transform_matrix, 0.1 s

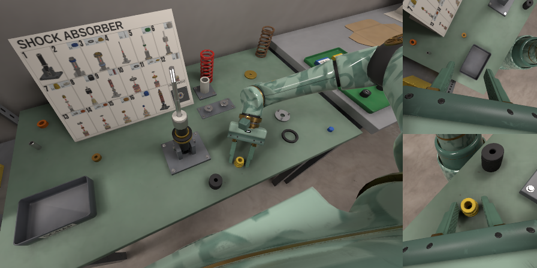R 333 -234 17, -55 44 -71, 63 78 -1, 43. L 454 327 364, 11 -33 -94, -96 -29 -1, 56. Camera 162 -27 544, 50 -21 -84, -39 -92 0
right matrix: -0.550 0.625 -0.554 0.333 0.447 0.780 0.437 -0.234 0.706 -0.007 -0.708 0.017; gripper: 0.043
left matrix: 0.271 -0.957 0.107 0.454 -0.896 -0.292 -0.334 0.327 0.351 -0.005 -0.936 0.364; gripper: 0.056

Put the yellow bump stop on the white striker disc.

right matrix: -0.555 0.625 -0.549 0.333 0.448 0.781 0.435 -0.234 0.701 -0.005 -0.713 0.017; gripper: 0.042
left matrix: 0.271 -0.957 0.107 0.454 -0.896 -0.292 -0.335 0.327 0.351 -0.005 -0.936 0.364
